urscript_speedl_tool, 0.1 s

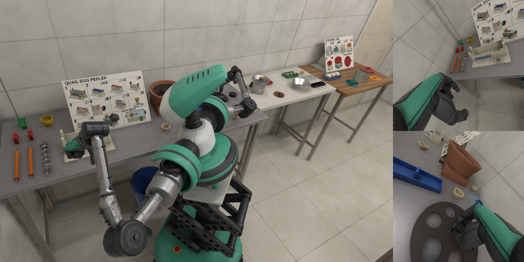R 209 885 1493, -8 100 -1, -100 -8 -5, 2, tips 15 38 123, 23 56 125, 5 54 124, -9 40 60, -21 40 55. L -350 684 635, 0 100 0, 89 0 -45, 30, tips 15 -16 124, 15 -77 126, 7 -44 74, -10 -40 66, -21 -39 59. Base. Camera 920, 5 63 77, 100 -9 0

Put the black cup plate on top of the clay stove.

speedl(in_tool([0.016, 0.027, -0.134, 0.00, 0.00, 0.00]), a=5) # right
rq_move(255) # right
set_thumb([0.000, 0.020, -0.011]) # right
set_index([0.003, -0.022, -0.007]) # right
set_middle([-0.001, -0.009, -0.010]) # right
set_ring([0.000, 0.000, 0.000]) # right
set_little([0.000, 0.000, 0.000]) # right
speedl(in_tool([0.000, 0.000, 0.000, 0.00, 0.00, 0.00]), a=5) # left
rq_move(175) # left
set_thumb([0.000, 0.000, 0.000]) # left
set_index([0.000, 0.000, 0.000]) # left
set_middle([0.000, 0.000, 0.000]) # left
set_ring([0.000, 0.000, 0.000]) # left
set_little([0.000, 0.000, 0.000]) # left
set_base([0.000, 0.000, 0.00])
